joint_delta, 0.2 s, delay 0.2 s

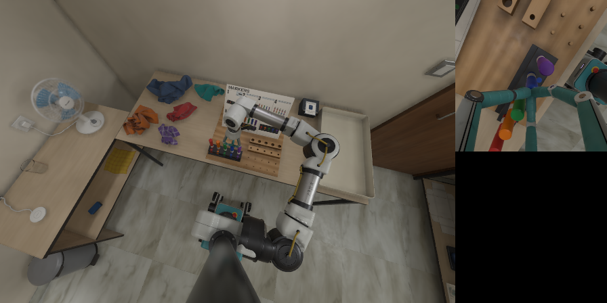R joints 107 13 -94 91 -79 88 75, 472 94 164, 0 0 -100, -100 -3 0, 0, tips 0 -6 198, 5 3 198, -5 3 198. Torso joints 280. Base. Camera 114 12 999, 34 11 -93, 29 -96 0

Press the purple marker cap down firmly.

R510541508530508513491504t500497502i503502502m497502502 B500500500
